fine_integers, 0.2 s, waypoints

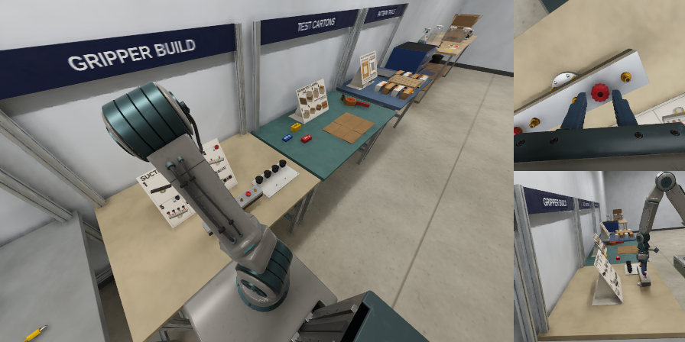R 386 -34 140, 0 0 -100, 40 92 0, 36. Base. Camera -18 98 826, 51 -46 -73, -67 -74 0
38607,-3436,13984,6447,30712,-7,3617,0,0,0

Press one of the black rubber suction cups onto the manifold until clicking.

40453,-10680,15106,-1688,31337,11,4561,-2,-4,0
